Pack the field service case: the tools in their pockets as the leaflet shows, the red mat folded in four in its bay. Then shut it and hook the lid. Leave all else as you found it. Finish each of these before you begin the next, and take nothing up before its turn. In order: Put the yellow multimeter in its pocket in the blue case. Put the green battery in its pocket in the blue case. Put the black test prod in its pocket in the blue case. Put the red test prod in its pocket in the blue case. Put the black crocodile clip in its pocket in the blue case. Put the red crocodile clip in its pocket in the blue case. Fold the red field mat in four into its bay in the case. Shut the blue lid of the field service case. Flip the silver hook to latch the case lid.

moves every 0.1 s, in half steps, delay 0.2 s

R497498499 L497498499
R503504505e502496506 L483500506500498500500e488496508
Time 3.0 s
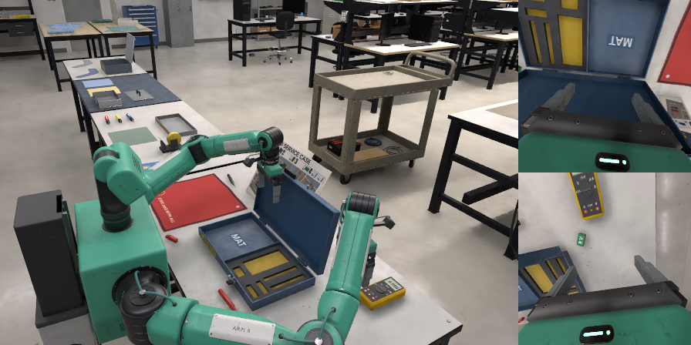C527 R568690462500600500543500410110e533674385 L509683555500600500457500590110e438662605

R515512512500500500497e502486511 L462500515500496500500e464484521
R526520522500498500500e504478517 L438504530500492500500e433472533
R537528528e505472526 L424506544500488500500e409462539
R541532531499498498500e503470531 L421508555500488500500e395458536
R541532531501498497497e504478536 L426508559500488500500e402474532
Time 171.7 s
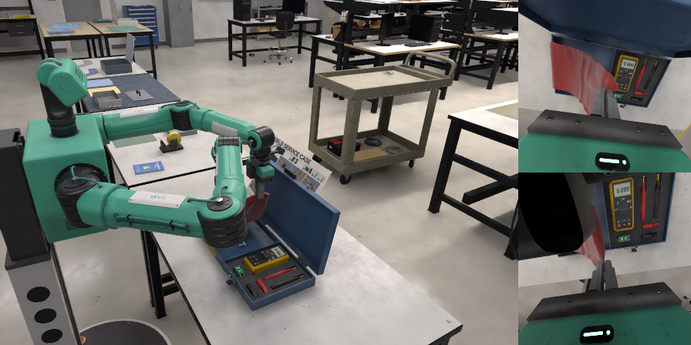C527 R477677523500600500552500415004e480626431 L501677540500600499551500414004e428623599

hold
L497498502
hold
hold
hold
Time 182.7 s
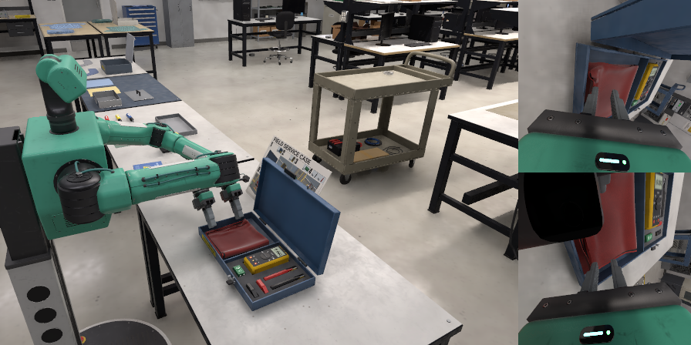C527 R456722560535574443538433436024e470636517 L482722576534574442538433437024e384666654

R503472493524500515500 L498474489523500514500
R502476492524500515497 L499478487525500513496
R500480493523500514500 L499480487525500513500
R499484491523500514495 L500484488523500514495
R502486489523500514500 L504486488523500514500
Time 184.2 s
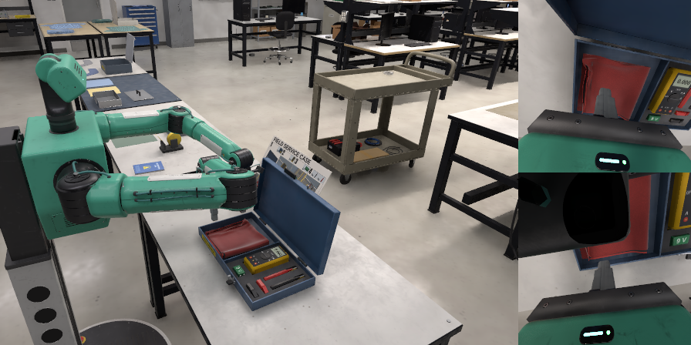C527 R460710552503600496552495415000e486629470 L485710566502600495551495414000e415640630

hold
hold
hold
hold
hold
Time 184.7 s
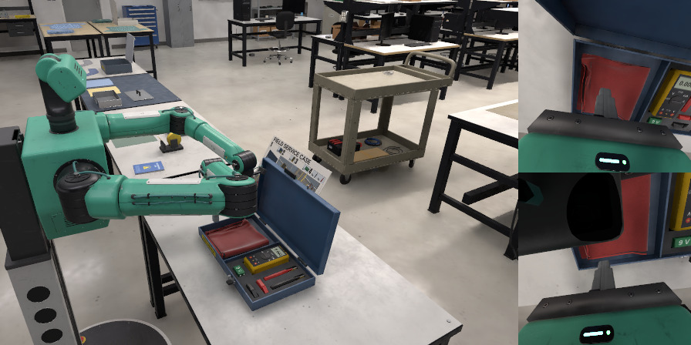C527 R461710551500600500552500415000e486630465 L486710565499600500551500414000e418639626

L497498502
hold
hold
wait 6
R496508500 L497510499
R494518502 L498520501
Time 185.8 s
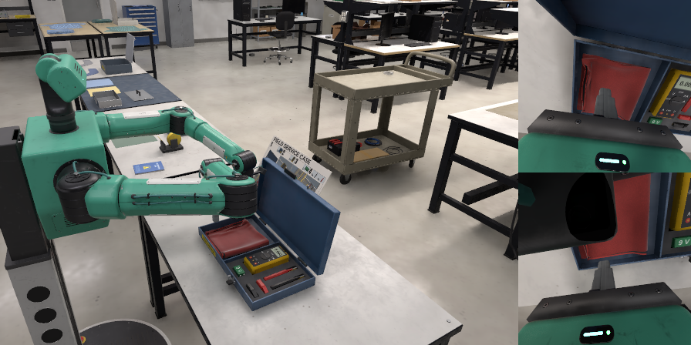C527 R461710551500600500552500415000e486630465 L486710566500600500551500414000e417639627

R494530502e500514512 L498530504
R492536503 L496536505
R490540504 L495540508
R489540505 L495540510
R488538508 L495538510
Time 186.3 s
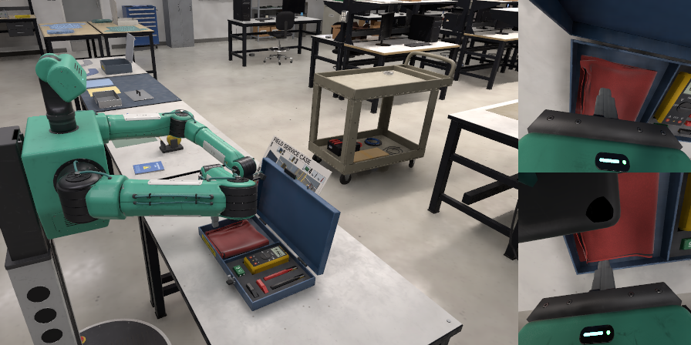C527 R460717551500600500552500415000e486633466 L486718566499600500551500414000e417642626

R492536510 L492540510
R492534510 L492536510
R492528510 L495528510
R493522507 L494520509
R496514505 L494514506
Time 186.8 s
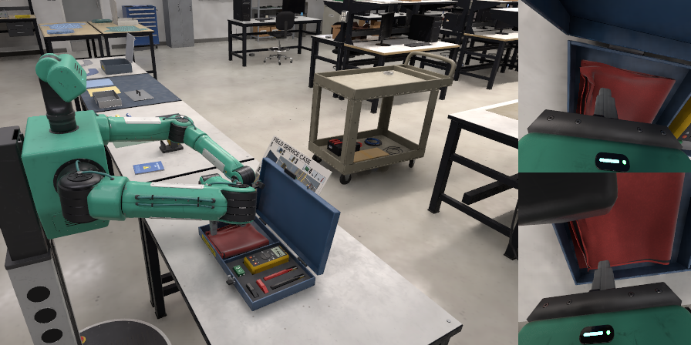C527 R458728553500600500552500415000e485640470 L485728569499600500551500414000e416648627

R497506502 L496506505
hold
hold
hold
R495500508 L495498508
R494502516 L494500516
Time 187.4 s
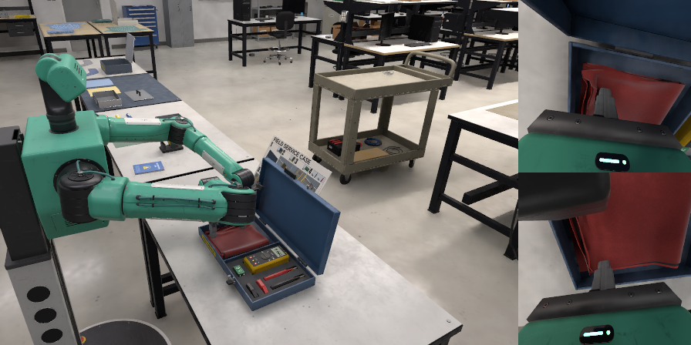C527 R457731554500600500552500415000e485642472 L484731570500600499551500414000e415650627

R490502521 L490500521
R487502520 L485500521
R486500519 L484500520
R487500518 L487500518
R490502514 L491500513
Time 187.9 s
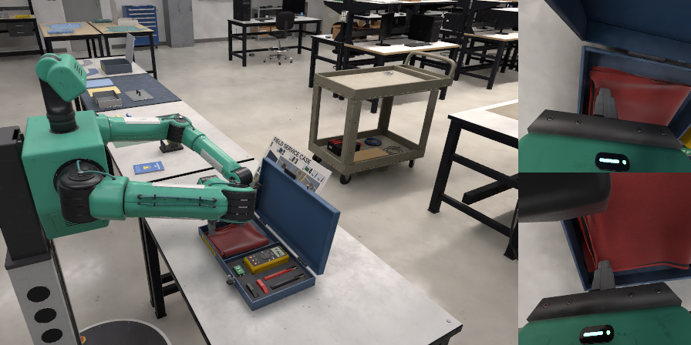C527 R455732559500600500552500415000e484644478 L482732575500600499551500414000e413650632

R494504509 L492504510
R496506505 L494506506
R498506501 L496506505
hold
L498504501
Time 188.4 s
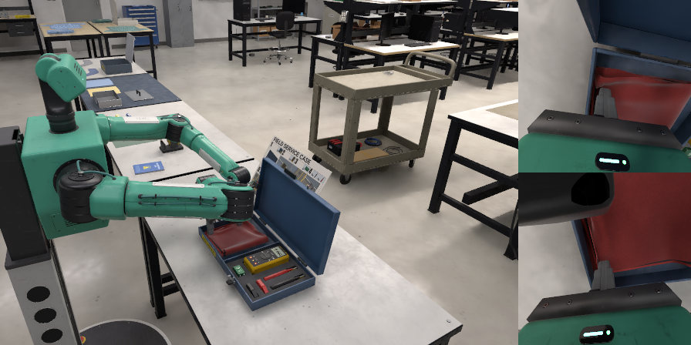C527 R454733561501600500552500415000e484645480 L481733577500600500550500414000e411650633

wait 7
R500494500 L498496501
R498484501 L498488501
R498472501 L498472501
R499460498e504472495 L500456500
R502444492 L500444493
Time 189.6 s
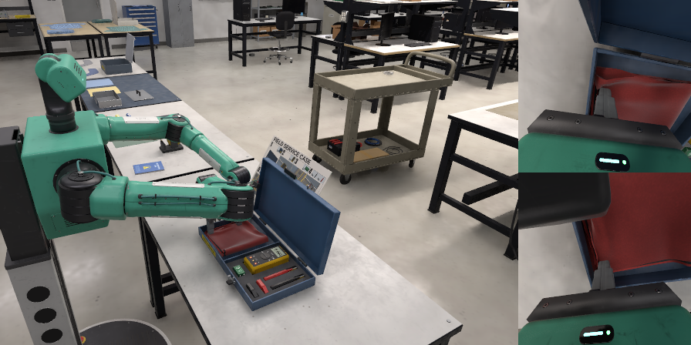C527 R454732562500600500552500415000e484644480 L481732578500600500551500414000e411650634

R506432484 L505436485
R512430478 L511430476
R515438471 L513434468e519464478
R516450469 L515446467
R516464469 L513460473
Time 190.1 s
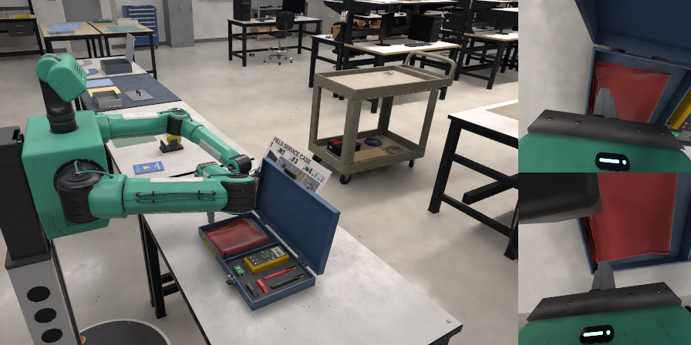C527 R456717559501600500552500415000e485635475 L482717575500600500551500414000e412642634

R510480482 L505478482
hold
L498498501
hold
R497498499
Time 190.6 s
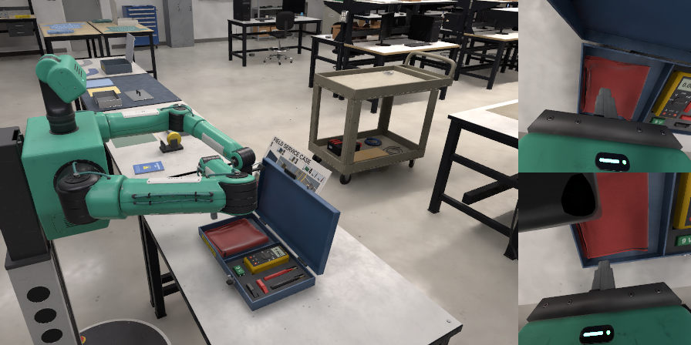C527 R459709553500600500552500415000e486630467 L485709569499600500551500414000e416637630

hold
hold
hold
hold
R504480488500500500514 L487488513500500500514
R512460478500500500516 L476474530
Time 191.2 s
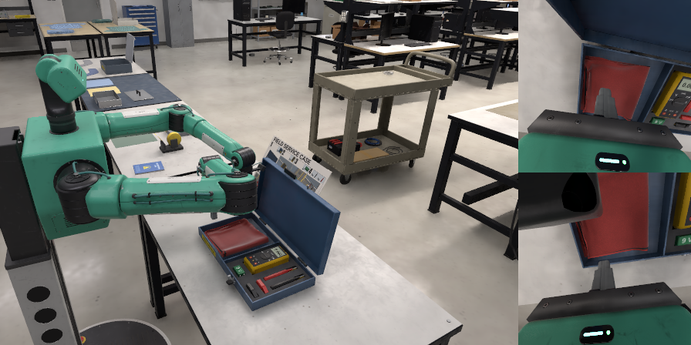C527 R459709553500600500552500415000e486630467 L485709569500600500551500414000e416637630

R518442469 L463462545
R523432466500500500511 L449458554500500500510
R528424466e493458452 L445456559
R532422468498500501509 L444462557500500500513
R532424475 L441466552
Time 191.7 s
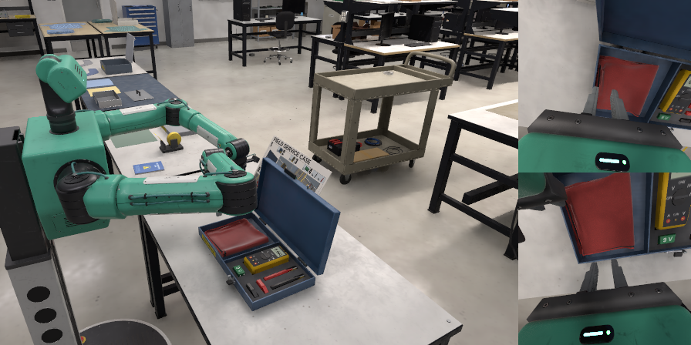C527 R464695546500600501552500415027e485621456 L476701580500600500551500414024e406632643

R533426481500500500509 L437470550501500502512
R539424487 L433470548
R546420490499500498510 L430468547498500501513
R552422493 L430468547
R556424498500500500509e493470500 L429472545501500502512
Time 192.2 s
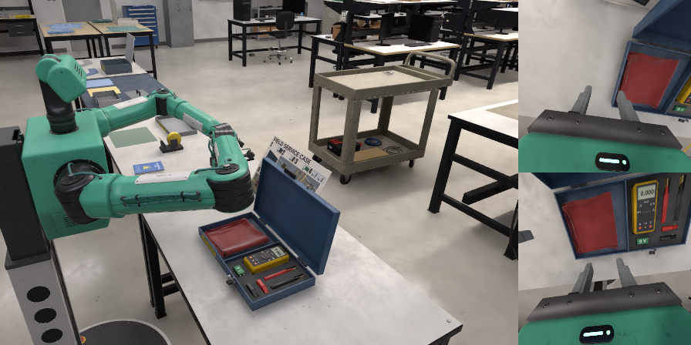C527 R473677541500600501552501415045e483614448 L462693593500600500551500414049e393628655

R562430503 L428476539
R564434511499500498508 L425478531500500500512
R563444517 L422484526e431490530
R561452518500500500506e501484535 L420488523499500503511
R563458521 L418490517
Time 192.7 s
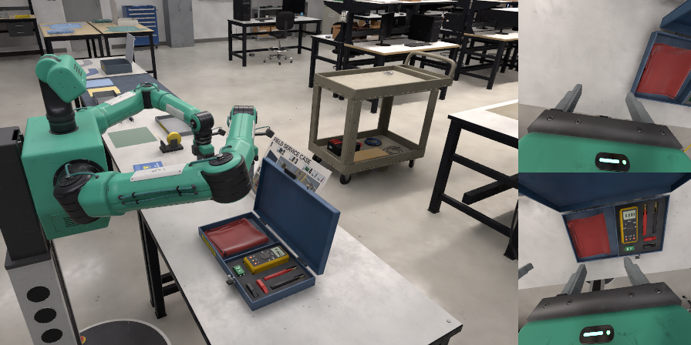C527 R491655542500600500552500415072e481606450 L440685605500600500551499414086e369624668

R567460526499500498506 L419490511500500500509
R572470530499500498500 L423494506
R575474533501500497504 L433494503501500502504
R573482529 L448496500
R567486526 L466496498
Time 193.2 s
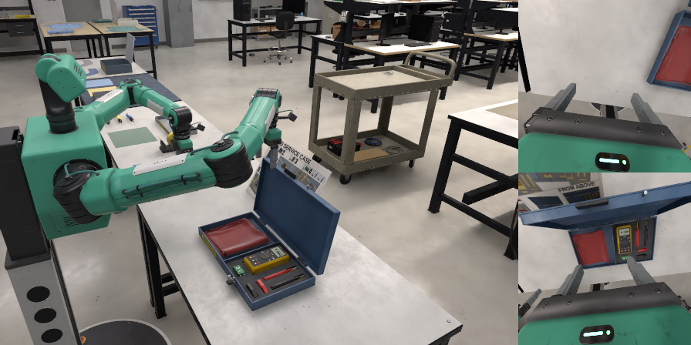C527 R508646548500600500552500415084e481603460 L421683608500600499551499414106e354623673

R549490521 L482498497
R531494516
R514498507
R503500501500500500505
hold
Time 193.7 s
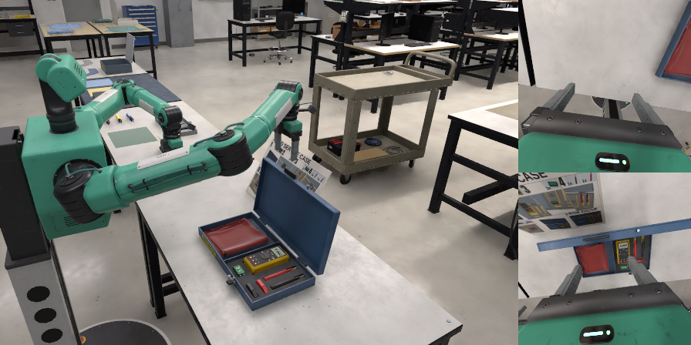C527 R524642555500600500552500415088e481603473 L413683609499600500551500414110e348624674

R498498497502500499497
hold
hold
hold
hold
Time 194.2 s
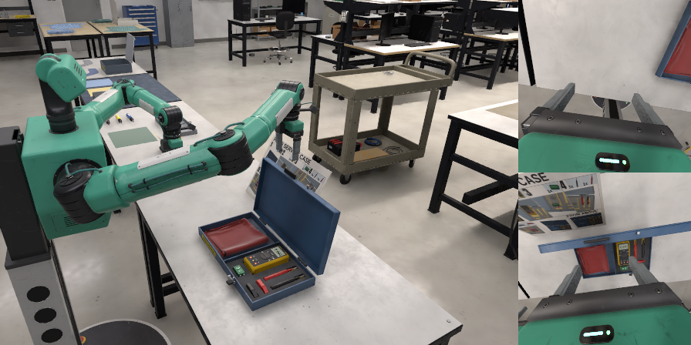C527 R524642555500600500552500415090e481604474 L413683609499600500551500414110e348624674

hold
L500498496
hold
hold
L499498498
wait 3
R500498496
hold
hold
R502506506
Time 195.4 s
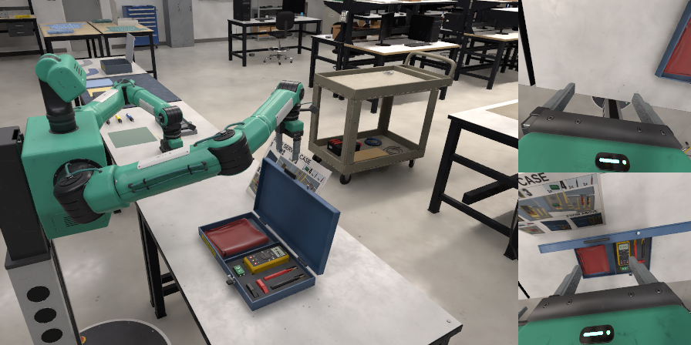C527 R525642555500600500552500415090e481604474 L413683608499600500551500414110e348624674

R504514514500502500504
R507524522
R508530523
R508534521
R509536513
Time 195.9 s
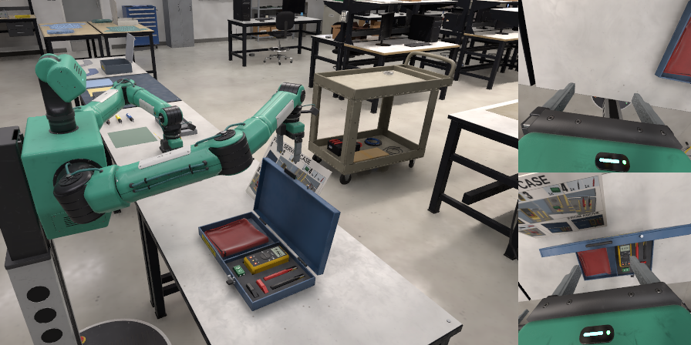C527 R526646558500600500552500414094e481605477 L413683608499600500551500414110e348624674

R507538507
R506538501500498500503
R503536498
R502530499500500500495e500512507
R499524498
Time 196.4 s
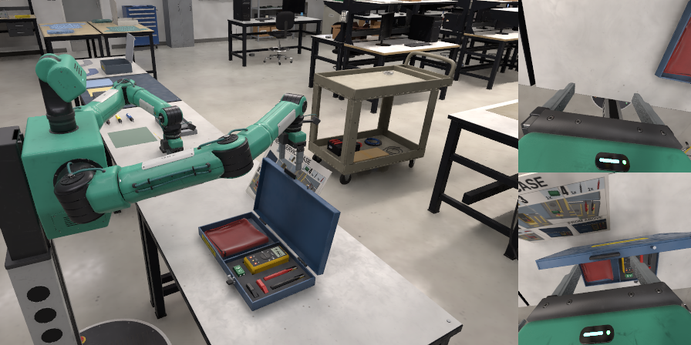C527 R528656563500600500552500415097e482611482 L413683608499600500551500414110e348624674

R499516498
hold
hold
R498498497
hold
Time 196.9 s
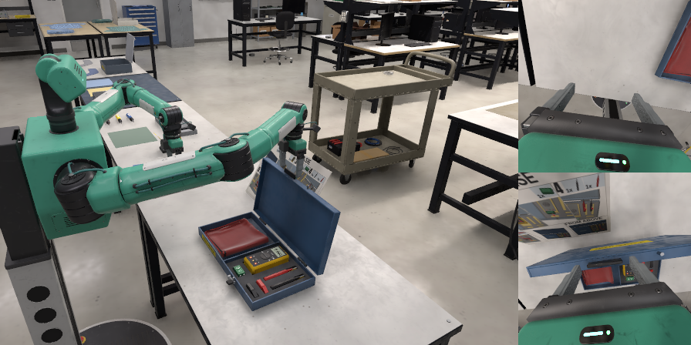C527 R529662563500600500552500415092e482613482 L413683608499600500551500414110e348624674

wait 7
R499510498502500499494
R499520498502500499488
R498522497
R499514498
R499506498
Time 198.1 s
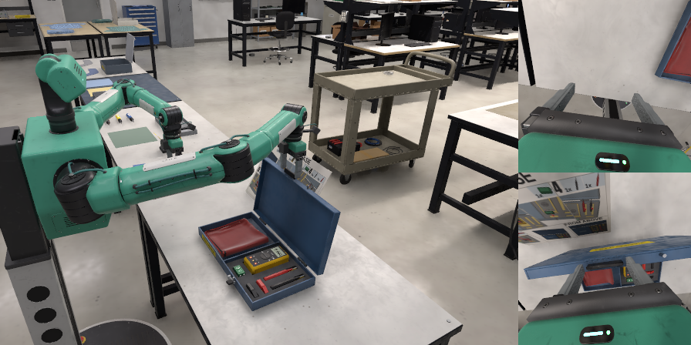C527 R529665563500600500552500415080e482614481 L413683608499600500551500414110e348624674

hold
hold
R498500497500500500497 L499498498
hold
R498500497499500498497
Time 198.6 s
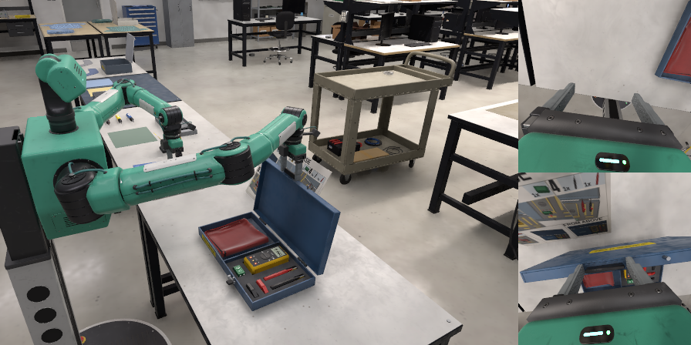C527 R529666563500600501552500415077e483615481 L413683608499600500551500414110e348624674

hold
R498500497500500500497
hold
R498500497498500501497
hold
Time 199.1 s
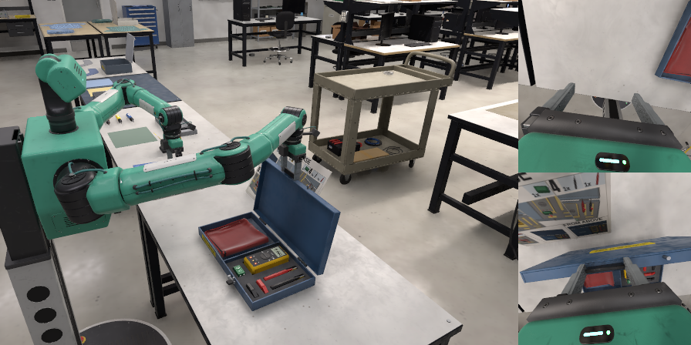C527 R529666563500600501552500414071e483615481 L413683608499600500551500414110e348624674

R498500497499500498497
hold
hold
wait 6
R490500492
R481498489
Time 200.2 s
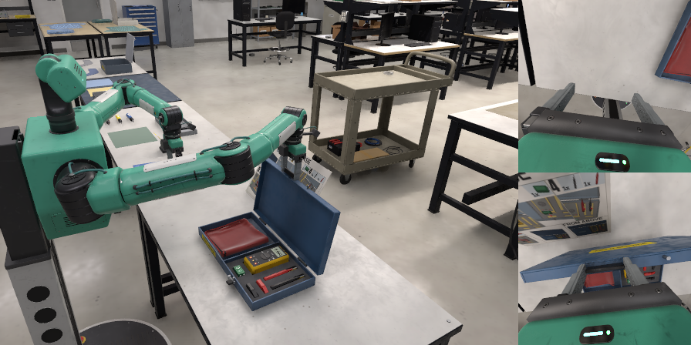C527 R529666563500600500552500414070e483615481 L413683608499600500551500414110e348624674

R471498481
R464498478
R457498473
R451496472
R446498468
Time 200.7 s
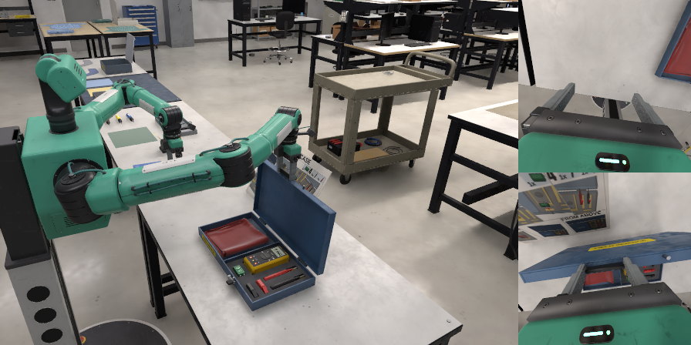C527 R523665559501600500551500414070e483613473 L413683608499600500551500414110e348624674

R441500464
R439506461
R438510459e497496454
R438516459
R438520459
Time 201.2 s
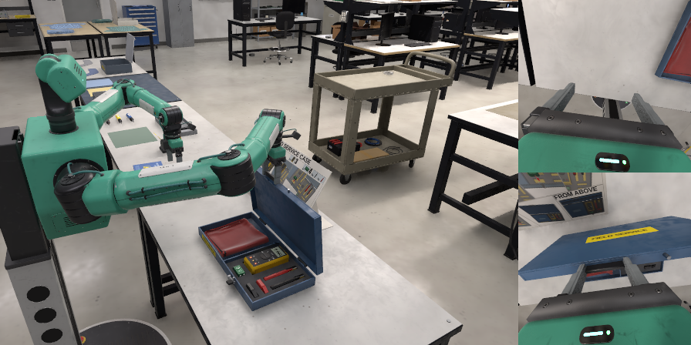C527 R510665552501600501551500414070e484613461 L413683608499600500551500414110e348624674

R441524459
R444528460
R449530464
R453532468
R462530474
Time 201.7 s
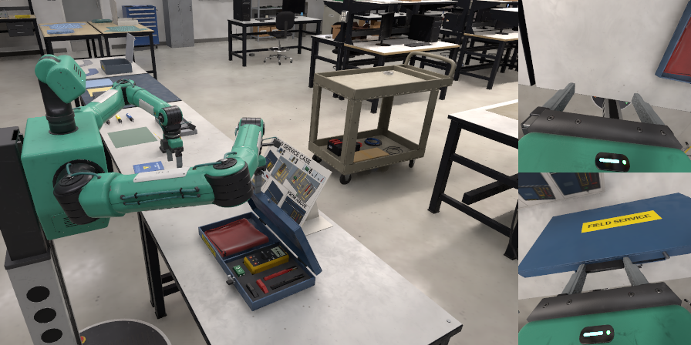C527 R493670542502600501551500414070e483613449 L413683609499600500551500414110e348624674

R470528479e500508486
R480522484
R489516490
R496510493
hold
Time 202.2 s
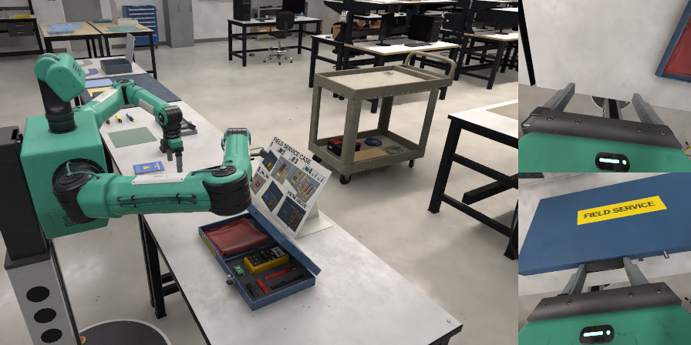C527 R483676537501600500551499414070e482615444 L413683608499600500551500414110e348624674

R503504498
hold
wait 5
R501506494503498501493
R497510492503498498500
R491514489505498497500
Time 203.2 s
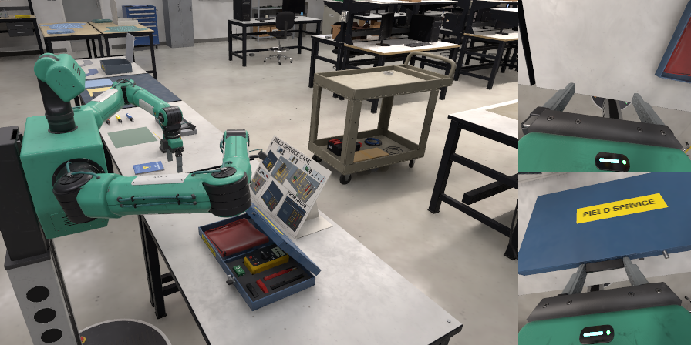C527 R482677536501600499551499414070e482615444 L413683608499600500551500414110e348624674

R487520487506498494504
R479528482506498494500
R474534478507498493500
R472540478508498490500
R472546478510498489500
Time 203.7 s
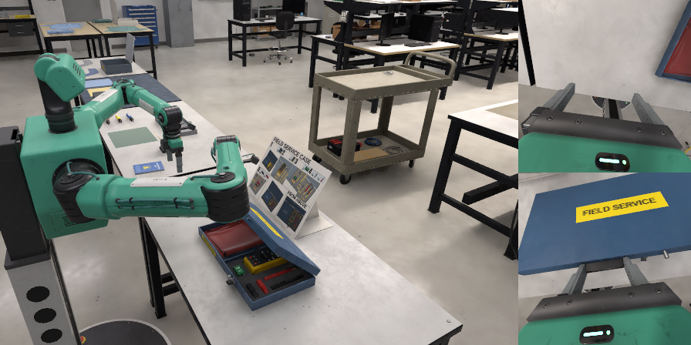C527 R478682533508600503551499414070e482617440 L413683608499600500551500414110e348624674

R472550475511498488500
R473550477511498488500e494522475
R475552480510498489500
R478552483510496489500
R479554485509496487500
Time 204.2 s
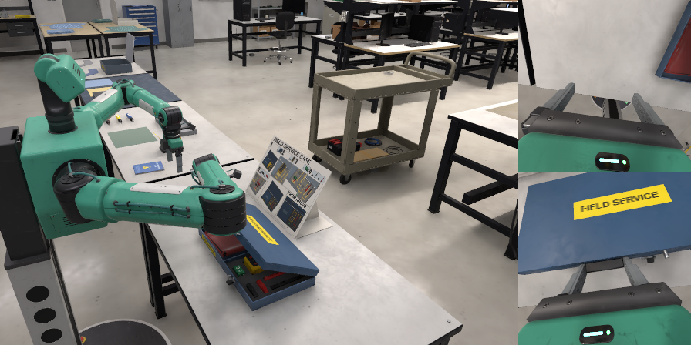C527 R469695528521597511551499414070e481622434 L413683609499600500551500414110e348624674

R477554486509496487500
R481552489510496489500
R484548489508496490500
R486544493508496490500
R488540493506496491500
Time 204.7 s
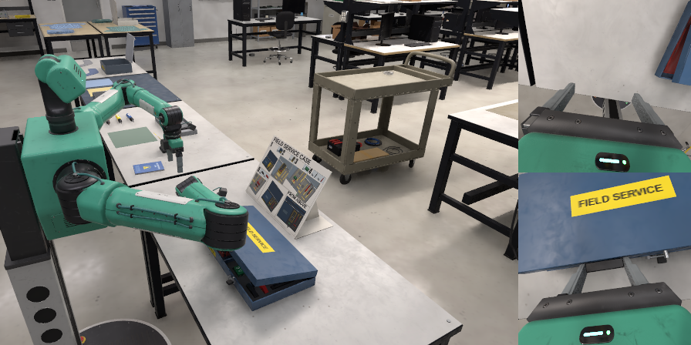C527 R463709525533592519551499414070e481632433 L413683608499600500551500414110e348624674

R492536495506496494500
R493532497504496495500
R496524498503496498500
R496514498503496498500e498506501
R496506498
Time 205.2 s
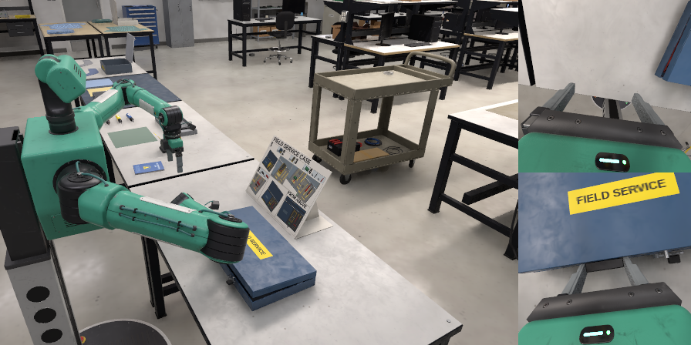C527 R462719524541588523551499414070e481642434 L413683608499600500551500414110e348624674

hold
R497498499
hold
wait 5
R498502497
R498506497
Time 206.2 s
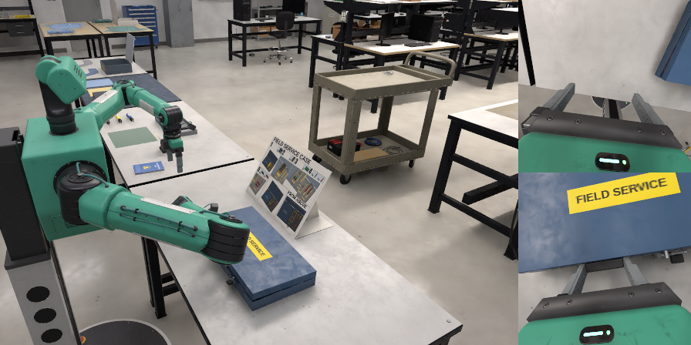C527 R462721524542588524551499414070e481643434 L413683608499600500551500414110e348625674

R498508494
R498508494
R498508494
R500506496
R500504496
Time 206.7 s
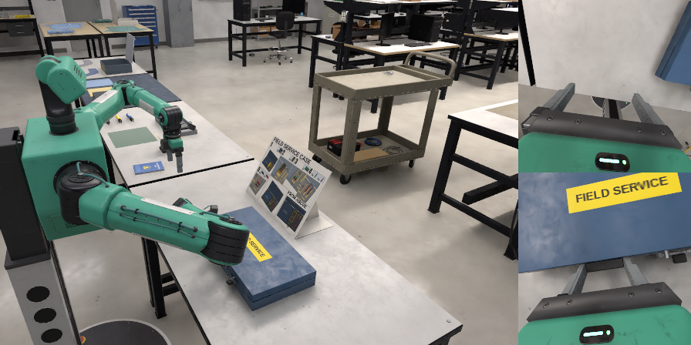C527 R461723524542588524551499414070e481644434 L413683609499600500551500414110e348625674

R500504496
hold
hold
hold
hold
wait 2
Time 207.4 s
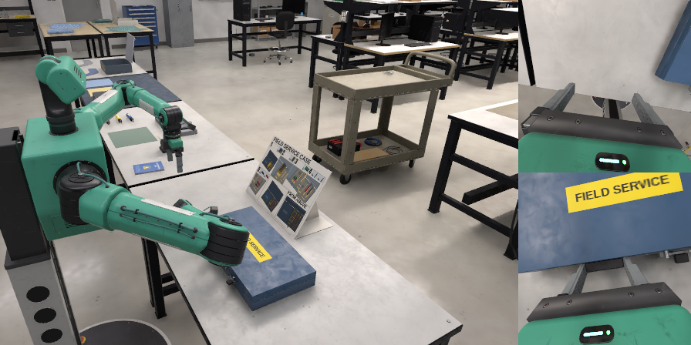C527 R461724524542588524551499414070e481645434 L413683608499600500551500414110e348625674

hold
R500498496500498500516
hold
R501498497
R499498498
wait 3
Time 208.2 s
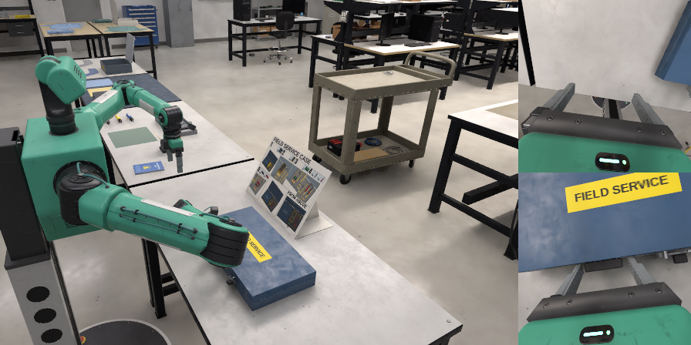C527 R461724524542588524551500414086e481645434 L413683608499600500551500414110e348625674

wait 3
R500498500
hold
hold
R493488497500498500500
R487478491500498500496
R489474486499500503500
R494476480499500506489
R503482467497500507500
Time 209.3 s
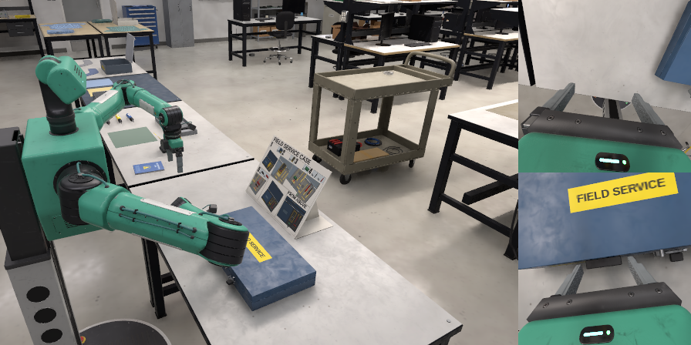C527 R460721523541588524552500415082e481643433 L413683608499600500551500414110e348625674

R514486455495500508493
R519490445494500509500
R520492442495500508494
R519494445495500508500e465478434
R522496448495500508495
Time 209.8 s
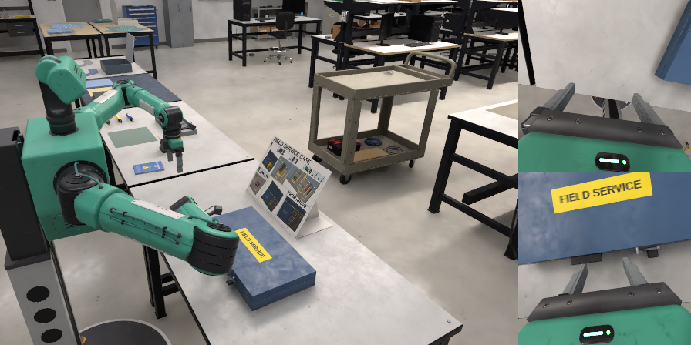C527 R463717512535591521552500415062e476638420 L413683608499600500551500414110e348625674

R527500449494500506500
R531502449494500506495
R531504449495500508500
R531506452495500508494
R526508459497500507500e474492474
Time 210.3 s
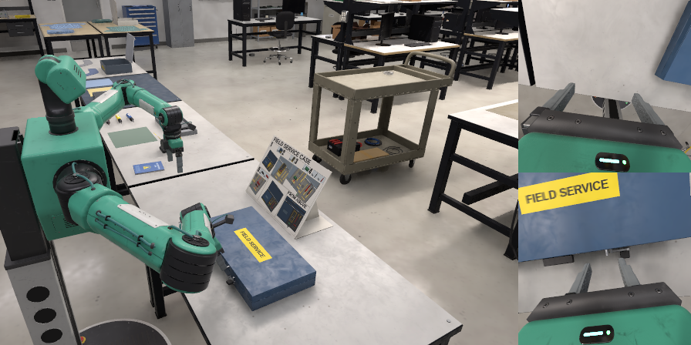C527 R471717498528594517552500415052e465634403 L413683608499600500551500414110e348624674

R523508466496502505497
R517512478496500505500
R509516485
R505516492498500501500
R501516497
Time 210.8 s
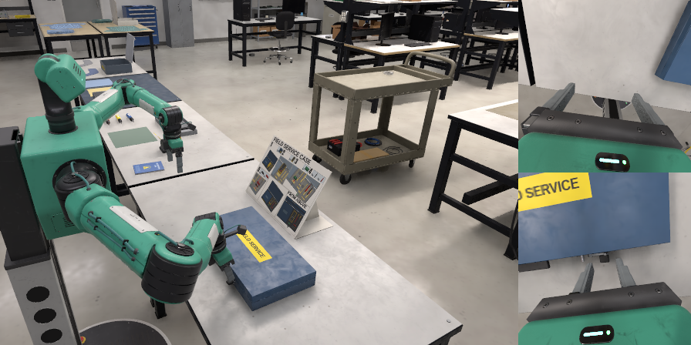C527 R477720489522596514552500415043e459633395 L413683608499600500551500414110e348624674

R498510501
hold
hold
hold
hold
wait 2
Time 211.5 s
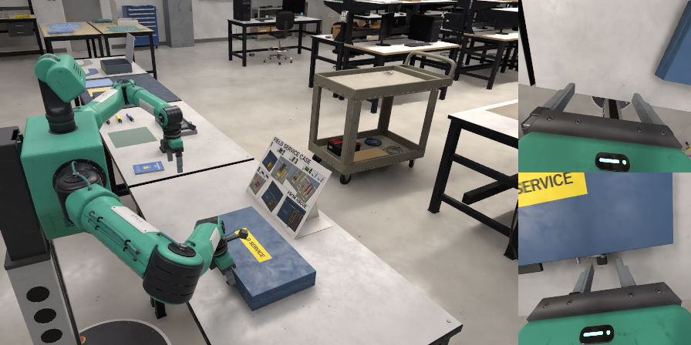C527 R478723488522597513552500415043e459633395 L413683608499600500551500414110e348624674

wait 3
R495512508500500500497
R494526513500500500490
R496532512500500500496
R499532506
R498526501500500500496
R499518498
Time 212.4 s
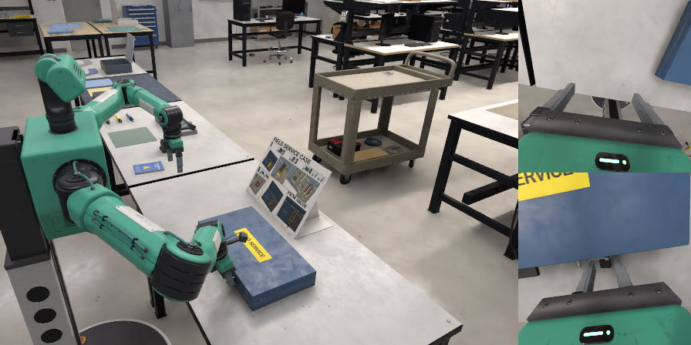C527 R478729490522597513552500415036e462635399 L413683608499600500551500414110e348624674

hold
hold
R498498501
hold
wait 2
R497498499500500500497
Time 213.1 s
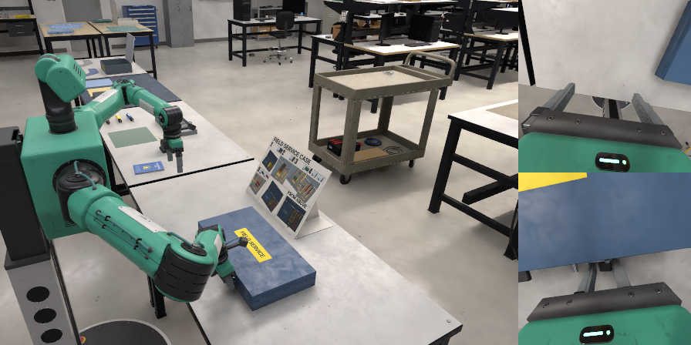C527 R478732490522597513552500414032e463637400 L413683608499600500551500414110e348624674

R497498499500500500509
R497498499502500499497
hold
hold
R498498501500500500497
hold
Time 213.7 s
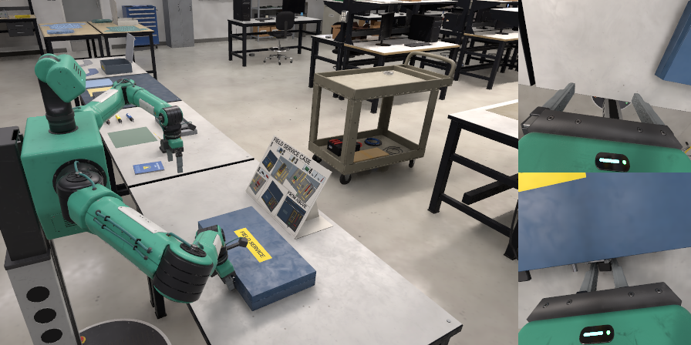C527 R478732490522596514552500414026e463637400 L413683608499600500551500414110e348624674

R497498502500500500497
hold
R497498502500498500500
R497498502500498500496
R497498502500498500509
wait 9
R497496502
R497492502
R497488502
